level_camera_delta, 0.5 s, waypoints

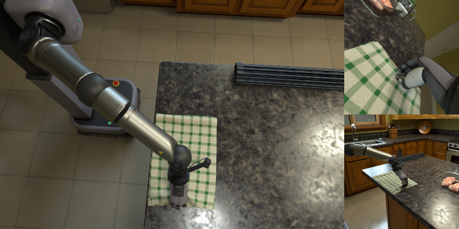R 30 839 0, 3 100 -3, -7 -3 -100, 0, tips 15 39 100, 20 51 104, 3 49 103, -10 50 102. Camera 1767, 0 95 33, 100 0 0

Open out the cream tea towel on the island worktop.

R500501502500500500500t503527483i496476490m501490496r500496500
